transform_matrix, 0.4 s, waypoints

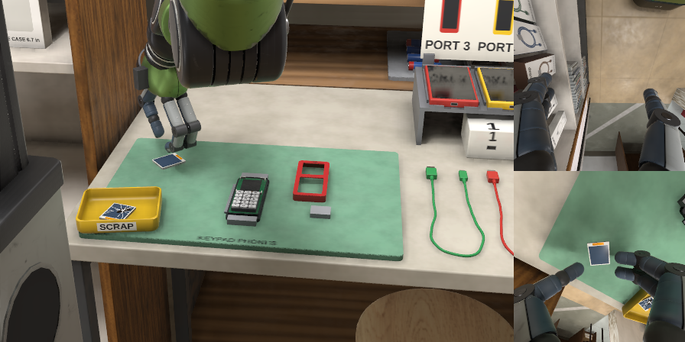R 596 48 41, 0 0 -100, -68 -74 0, 39, tips 0 -29 130, 12 28 131, -12 28 131. L 442 594 84, 0 0 -100, -100 0 0, 126, tips 0 75 145, 12 -74 147, -12 -74 147. Camera -428 -323 570, 86 19 -47, 21 -98 -1
right matrix: 0.737 -0.676 -0.001 0.596 -0.676 -0.737 -0.001 0.048 0.000 0.002 -1.000 0.041; gripper: 0.039; thumb: 0.000 -0.029 0.130; index: 0.012 0.028 0.131; middle: -0.012 0.028 0.131
left matrix: 0.000 -1.000 -0.002 0.442 -1.000 0.000 -0.002 0.594 0.002 0.002 -1.000 0.084; gripper: 0.126; thumb: 0.000 0.075 0.145; index: 0.012 -0.074 0.147; middle: -0.012 -0.074 0.147

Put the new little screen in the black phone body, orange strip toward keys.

right matrix: 0.730 -0.683 0.000 0.597 -0.683 -0.730 0.000 0.048 0.000 0.001 -1.000 0.009; gripper: 0.041; thumb: 0.000 -0.030 0.130; index: 0.012 0.029 0.131; middle: -0.012 0.029 0.131
left matrix: 0.000 -1.000 -0.001 0.442 -1.000 0.000 -0.001 0.594 0.001 0.001 -1.000 0.084
